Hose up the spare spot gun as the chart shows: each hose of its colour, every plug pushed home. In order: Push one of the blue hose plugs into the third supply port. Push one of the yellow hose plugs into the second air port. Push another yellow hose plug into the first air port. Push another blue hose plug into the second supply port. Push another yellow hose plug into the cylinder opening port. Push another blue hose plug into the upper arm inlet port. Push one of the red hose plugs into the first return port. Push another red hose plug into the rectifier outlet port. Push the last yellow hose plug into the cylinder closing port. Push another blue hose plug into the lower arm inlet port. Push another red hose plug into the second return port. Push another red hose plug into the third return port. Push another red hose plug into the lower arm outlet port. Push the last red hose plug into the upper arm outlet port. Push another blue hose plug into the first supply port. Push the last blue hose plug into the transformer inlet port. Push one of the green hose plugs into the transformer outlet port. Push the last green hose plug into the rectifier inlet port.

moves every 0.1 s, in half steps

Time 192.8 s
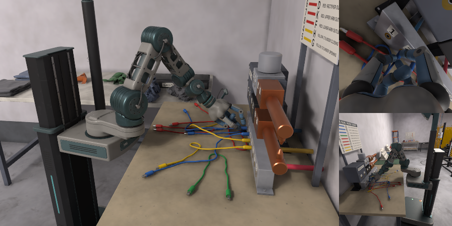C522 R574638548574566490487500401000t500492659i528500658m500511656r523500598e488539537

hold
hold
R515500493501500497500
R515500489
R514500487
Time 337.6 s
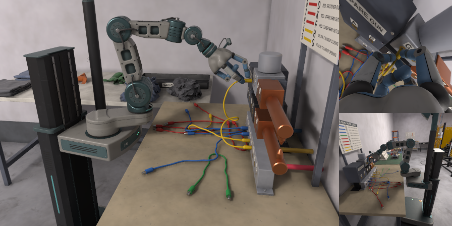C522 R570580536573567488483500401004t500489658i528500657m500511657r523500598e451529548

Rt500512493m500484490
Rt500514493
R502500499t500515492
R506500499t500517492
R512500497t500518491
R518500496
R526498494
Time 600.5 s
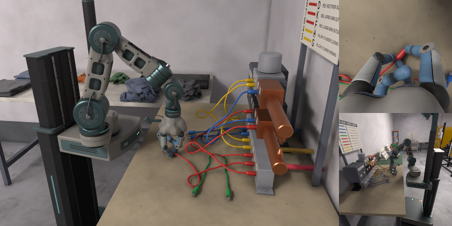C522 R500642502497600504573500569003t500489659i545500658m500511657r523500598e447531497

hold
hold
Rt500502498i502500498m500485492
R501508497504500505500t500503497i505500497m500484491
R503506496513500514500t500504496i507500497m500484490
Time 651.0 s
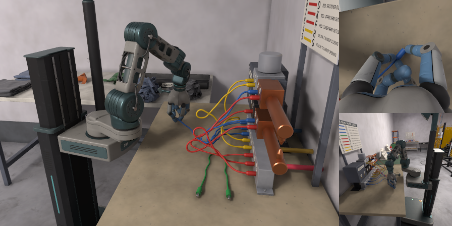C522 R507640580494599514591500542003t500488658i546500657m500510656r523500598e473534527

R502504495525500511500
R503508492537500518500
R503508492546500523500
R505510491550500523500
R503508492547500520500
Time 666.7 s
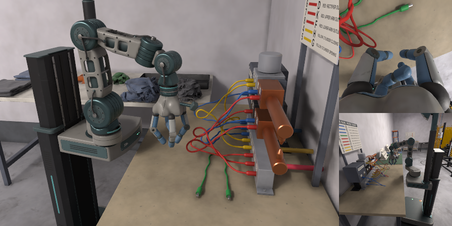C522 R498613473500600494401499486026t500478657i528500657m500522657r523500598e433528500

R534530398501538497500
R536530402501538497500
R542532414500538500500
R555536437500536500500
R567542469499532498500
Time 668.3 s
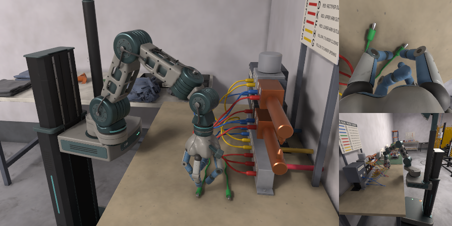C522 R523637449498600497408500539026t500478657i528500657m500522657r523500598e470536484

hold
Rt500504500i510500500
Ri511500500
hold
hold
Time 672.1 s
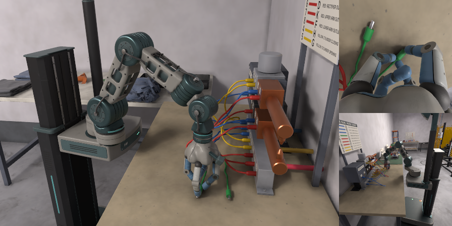C522 R523643449499600496406500533003t500489658i544500656m500511657r523500598e471538482

R489494476500498500500t500502499i501500502
R487488468498496501500t500503499i499500503
R483488459498494501500t500505498i497500503
R479490455496494502500t500509497i500500502m500486492
R472494449496492502500t500512495i501500500m500488493
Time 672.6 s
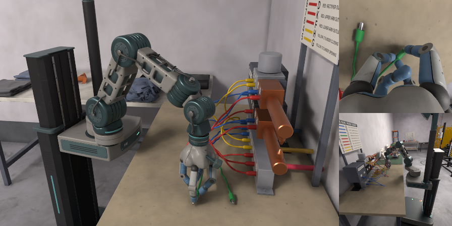C522 R518640439498600494404500529003t500488659i544500659m500510656r523500598e469538479

R468496446496490500500t500515493i503500499
R465498444494490501500
R463500444494488501500
R461500445494486501500
R459500446494486501500
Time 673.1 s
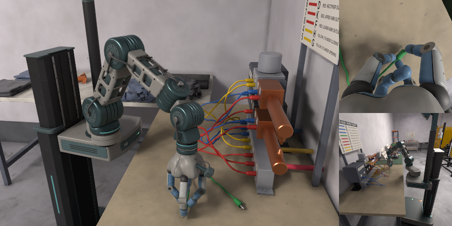C522 R508640424499599489402501518003t500489659i547500658m500511657r523500598e465539474

R462502452494486501500
R467502458496486502500
R474502468496490502500
R484500479498494501500
R492500493
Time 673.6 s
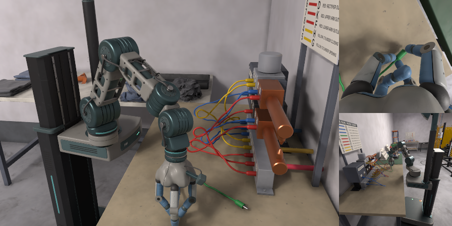C522 R501640415499599486400500509003t500489659i547500658m500511657r523500598e461540471

hold
R500500500
hold
hold
R501500502491500500500
R502502504478500501500
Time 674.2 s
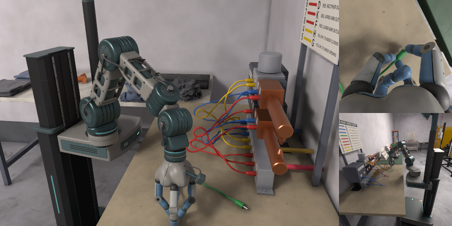C522 R501641415499599484400500509003t500489659i547500658m500511657r523500598e461539471

R502506508464500503500e502488539
R502508508453500504500
R499508507447500505500
R502508508447500505500
R501506506456500505500
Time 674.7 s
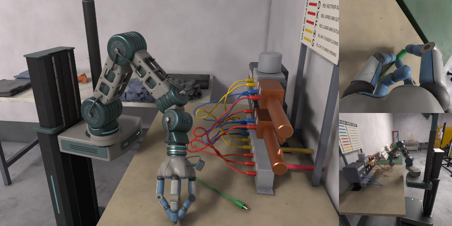C522 R501642416496582444400501509003t500489659i547500658m500511657r523500598e466537482

R500502504470498503500
R501502502486498502500
hold
hold
hold
hold
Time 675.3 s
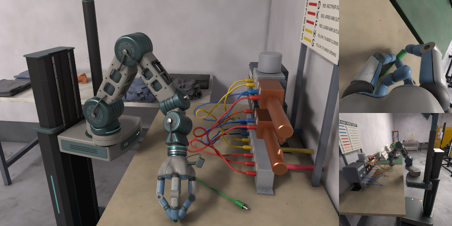C522 R501642416495577436400500508003t500489659i547500658m500511657r523500598e471538484

Rt500503497i492500502
Rt500504496
Rt500506494i491500501
Rt500509493i489500500m500489494
Rt500513492i488500499m500489494
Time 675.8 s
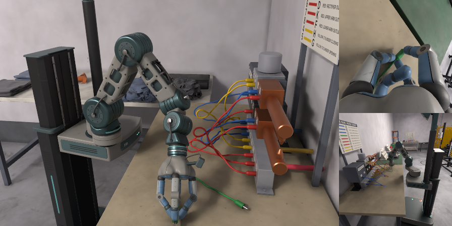C522 R501642416495577436400500508003t500487657i538500660m500508655r523500598e471538484

Rt500516492
Rt500519493i493500500
hold
hold
hold
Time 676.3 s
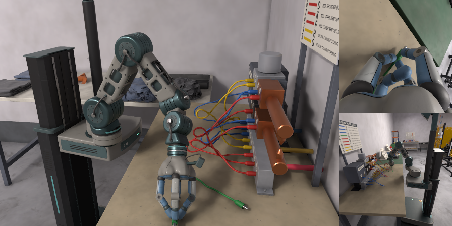C522 R501642416495577436400500508003t500490659i531500660m500512657r523500598e471538484

hold
hold
Rt500501498i492500497m500487493
Rt500501497i488500496m500488494
Rt500502495i490500496m500489494
Rt500505494i495500498m500491495
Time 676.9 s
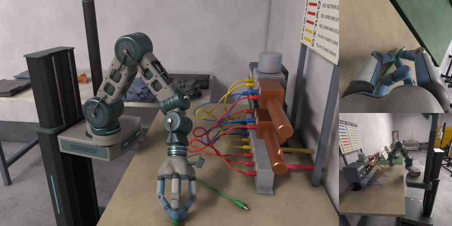C522 R501642416495577436400500508004t500487658i524500658m500509656r523500598e471538484

Rt500509494i500500499
Rt500513494i501500500
hold
hold
Rt500504500
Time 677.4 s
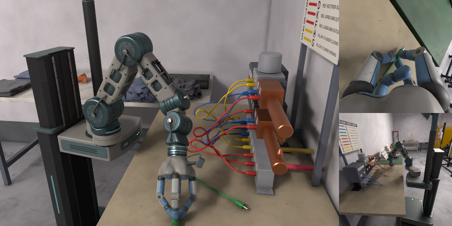C522 R501642416495577436400500508003t500488657i525500657m500510656r523500598e471538484

Rt500506500
Rt500508500i498500499m500491495
Rt500511498i496500498
Rt500511496i494500497
Rt500510494m500489494
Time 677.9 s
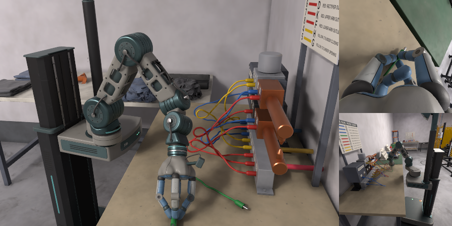C522 R501642416495577436400500508003t500492660i522500656m500513658r523500598e471538484

hold
hold
Re511496504
Re519492507
hold
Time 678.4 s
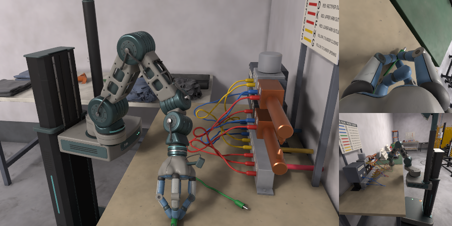C522 R501642416495577436400500508003t500491659i521500655m500513657r523500598e473538485

Re518494509
R497500499500502500500
Re518496511
Re519496513
R498494501
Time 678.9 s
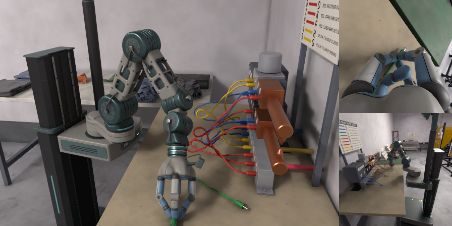C522 R501643415495577436400500509003t500491659i521500655m500513657r523500598e477536488

R501486502
R496476502
R495460504502498499500
R488448512506494499500
R474442521515490500500
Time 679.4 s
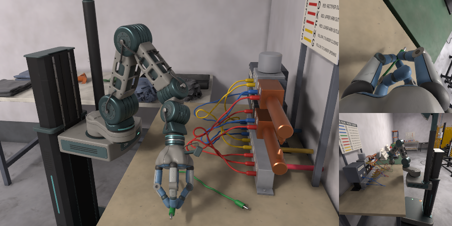C522 R499633418497579438400500506003t500491659i521500655m500513657r523500598e469532492

R464442532524486500500
R454444543529482502500
R448446549534478502500
R446446549537478503500
R447448551535478504500
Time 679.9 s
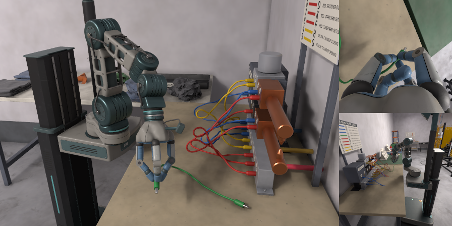C522 R488620429504591459401500490003t500491659i521500655m500513657r523500598e443528503

R453450555533478505500
R461456562527480505500
R471462571518482505500
R482468579512482503500t500499498
R489470585508482503500t500499496m500490495
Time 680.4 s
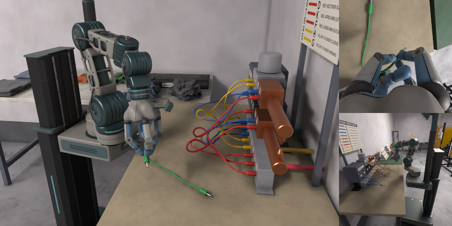C522 R479608449507597479405500470004t500489658i521500655m500512657r523500598e428531514

R492474587504484503500t500498496
R497474589503484501500t500503495m500493496
R497474589503484501500t500507496m500495498e445542524
R495474588501484502500t500512497m501496498
R495474588502484504500
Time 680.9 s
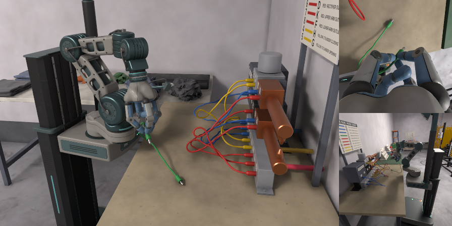C522 R477601472510597480410500456003t500488657i521500655m500510656r523500598e414543524

R498472591504484503500
R498474589504486503500
R496476590502486504500t500501500
R497476589502484504500t500502499m500492496e551496613
R499476589502484504500t500504499e553492632
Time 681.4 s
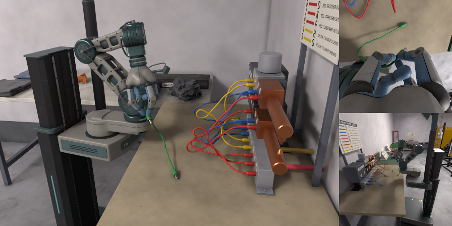C522 R477594496513598482417501444004t500488658i521500655m500511656r523500598e420548542

R499480589502486504500t500506498e545488625
R506486590501486502500t500509497e526490603
R511490590501486502500t500510495m500492496e501488572
R515492590501486502500e479486532
R517494589503486501500
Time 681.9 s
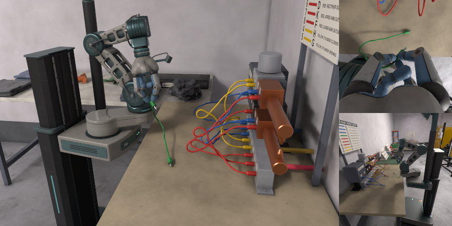C522 R479591520514598483425499433003t500489659i521500655m500512657r523500598e423546565

R517498589503486501500e466486507
R518498591503486501500e466486516
R518496591502486499500e467484511
R519496588502486499500e473484488
R519498588502486499500e484482470
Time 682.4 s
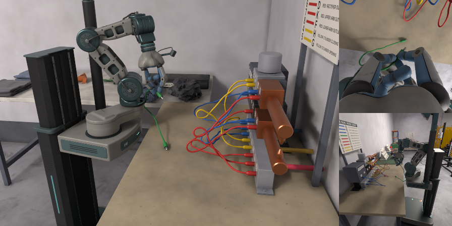C522 R484590544515598486434499425003t500489659i521500655m500511657r523500598e415541566

R520498590502486499500
R520496590502486499500
R518496591502486499500
R517496589502486499500
R520496586502486499500
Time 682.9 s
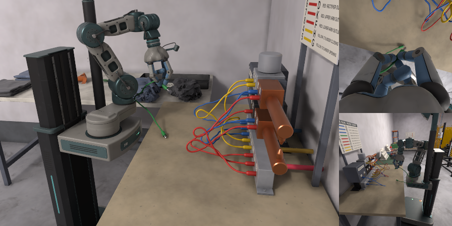C522 R489590568517598487444499417003t500489659i521500655m500511657r523500598e418536559

R525498581502486499500
R532500564502486499500
R546504538502486499500
R561508509503486501500
R576510482503486501500
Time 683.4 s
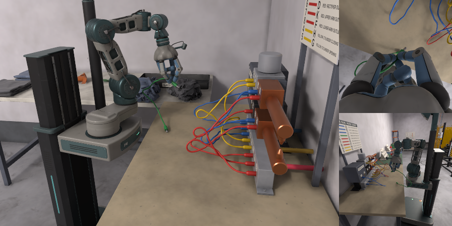C522 R501591579518598489455498411003t500489659i521500655m500511657r523500598e428532559

R581512467504486498500
R584512459504486498500
R584512459502486499500
R587514459501488497500
R585514460501488493500
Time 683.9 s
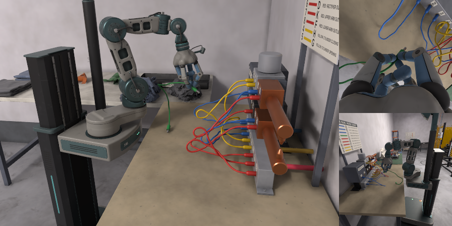C522 R523595570519598492466499406003t500489659i521500655m500511657r523500598e441530557

R584516463497486484500
R584518467494486472500
R586524476490486456500
R587526477487486444500
R584524481486488441500
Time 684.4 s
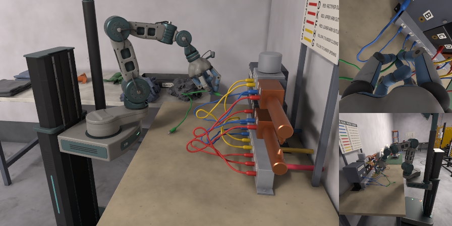C522 R547601563551585488477500403003t500490659i521500655m500511657r523500598e446530556

R580522483488490446500
R572520484492492460500
R565516483496494473500
R557512485t500502498
R547508487t500502497
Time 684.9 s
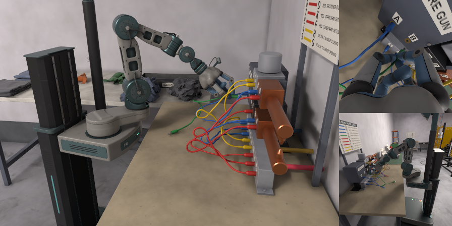C522 R565605561571569487482500402003t500489658i521500655m500511657r523500598e455528557

R533504489t500503496
R519502493t500506495
Rt500509496
R502500499499500498500t500512496
hold
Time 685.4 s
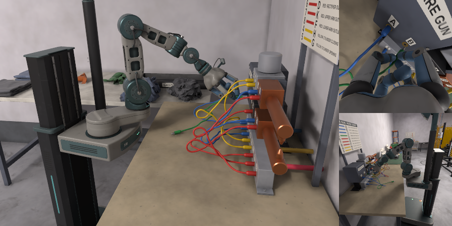C522 R569606560572568487482500402003t500489658i521500655m500511656r523500598e459528557

hold
hold
Rt500501499
Rt500502498
Rt500503497
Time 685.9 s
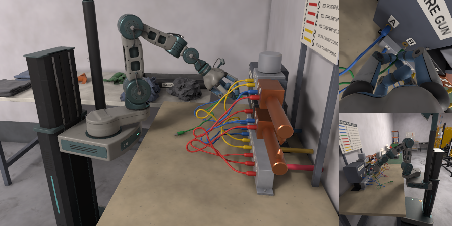C522 R568606560572568487482500402004t500488658i521500655m500511656r523500598e459528557

Rt500506496
Rt500508496
Rt500510495
R502500499501498502500
R505498497502492504500
